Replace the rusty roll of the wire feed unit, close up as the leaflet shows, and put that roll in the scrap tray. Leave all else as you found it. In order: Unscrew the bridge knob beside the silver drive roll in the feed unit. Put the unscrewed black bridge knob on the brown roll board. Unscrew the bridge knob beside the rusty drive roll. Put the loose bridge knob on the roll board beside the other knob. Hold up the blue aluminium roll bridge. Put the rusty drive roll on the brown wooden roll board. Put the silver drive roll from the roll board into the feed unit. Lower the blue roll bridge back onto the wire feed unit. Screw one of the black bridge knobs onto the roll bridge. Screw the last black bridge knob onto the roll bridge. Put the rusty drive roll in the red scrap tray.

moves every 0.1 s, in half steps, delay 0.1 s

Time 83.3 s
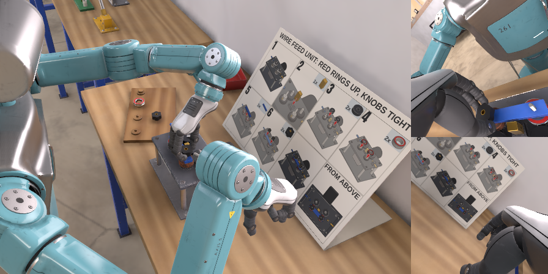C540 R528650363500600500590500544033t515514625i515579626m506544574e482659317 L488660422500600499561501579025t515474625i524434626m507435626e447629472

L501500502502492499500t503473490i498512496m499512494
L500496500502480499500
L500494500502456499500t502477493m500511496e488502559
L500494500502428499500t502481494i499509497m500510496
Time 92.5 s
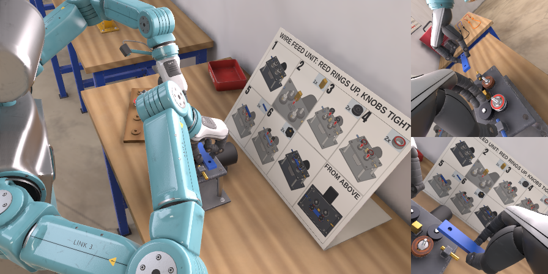C540 R504650399495599510590500544006t515533624i516562625m507545563e484628314 L481653441500600501452499588041t515481624i524425625m506425626e422612513

R558500415496500499500e460514435 L533502409497516499500e562500433
R556500414 L530506419498516501500e552506434
R556500414495500497500 L521514443500514500500
R557500416 L512518467499508498500
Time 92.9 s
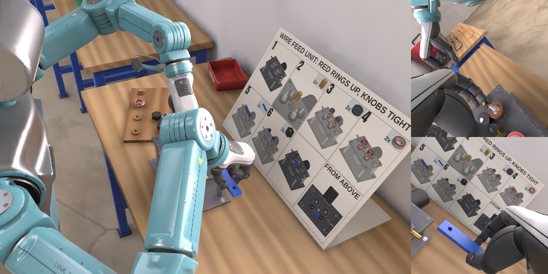C540 R516650381496600507590500544006t515533624i516562625m507545563e476631302 L487655424499600500462499593041t515481624i524425625m506425626e433613499

R555498419 L504510488499504498500
R549498425497500499500
R537500441 L500500500
R525500462497502497500 L500502500
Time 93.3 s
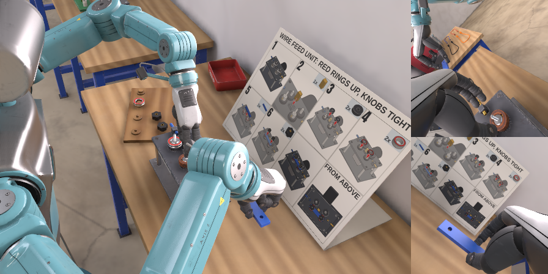C540 R526650365497600506590500544006t515533624i516562625m507545563e470633296 L488656422500600500464500593041t515481624i524425625m506425626e434614498

R513500481
hold
R500500500500500500500
hold
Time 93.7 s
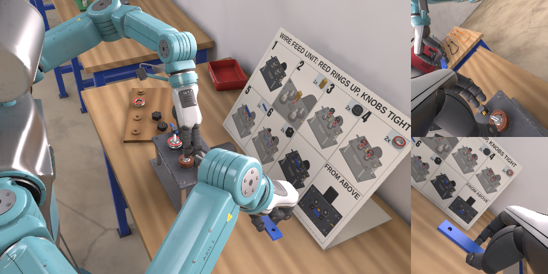C540 R528650363498600505590500544006t515533624i516562625m507545563e469633295 L488656422500600500464500593041t515481624i524425625m506425626e434614498

L500504500
L500520500
L498536501
L498540501
L500536500
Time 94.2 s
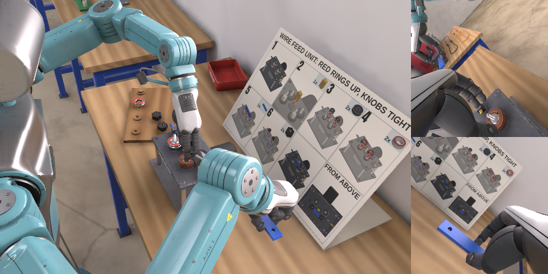C540 R528650363498600505590500544006t515533624i516562625m507545563e469633295 L488661422500600500464500593041t515481624i524425625m506425626e435617499

L499530498
L500524500t500496500i500504500m500504500e501506502
L500514500t500495500i500505500m500506500e500500500
L500506500t500495500i500505500m500506500
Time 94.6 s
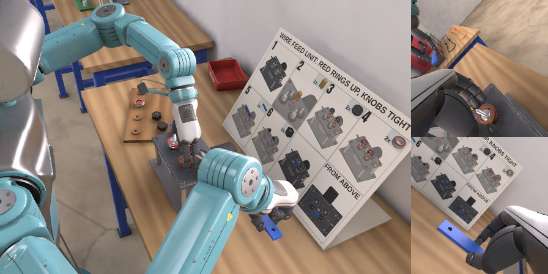C540 R528650363498600505590500544006t515533624i516562625m507545563e469633295 L488667422500600500464500593036t516479625i524428625m506428626e435619500

Lt500495500i500506500m500506500
Lt499500500i500506500m500506500
Lt500501500i500506500m500501499
Lt500493498i499502499m500504498
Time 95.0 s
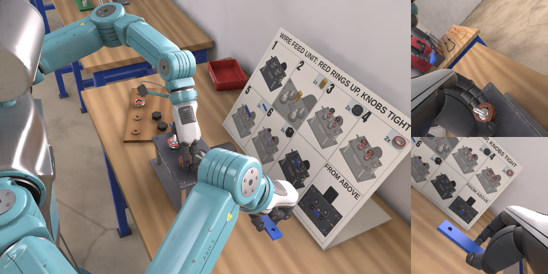C540 R528650363498600505590500544006t515533624i516562625m507545563e469633295 L488667422500600500464500593031t515479625i525433626m506432626e435619500

Lt501483496i499504498m500506497
Lt502476493i498508497m500510496
Li498510497
Lt501482496i499508498m499509497
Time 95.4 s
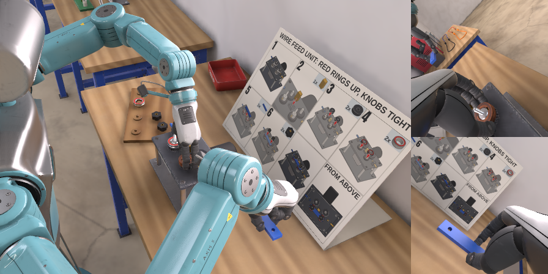C540 R528650363498600505590500544006t515533624i516562625m507545563e469633295 L488668422500600500464500593028t516476624i524432625m507432625e435619500

Lt501486497i499507499m499508498
hold
Lt501483496i499508498m500509497
L502498499t501481495i499509497
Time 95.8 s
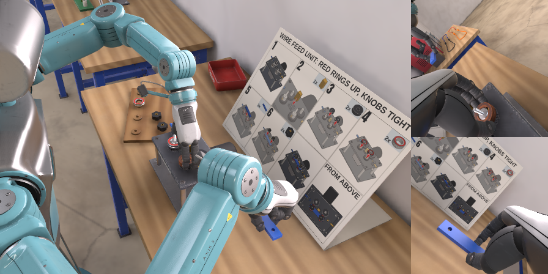C540 R528650363498600505590500544006t515533624i516562625m507545563e469633295 L488667422500600500464500593029t515476624i524433625m507432626e435619500

L502494499t502479494i499510497m500510496
L500486500t501485496i499506498m499507497
L500478500t501485497
L500466500
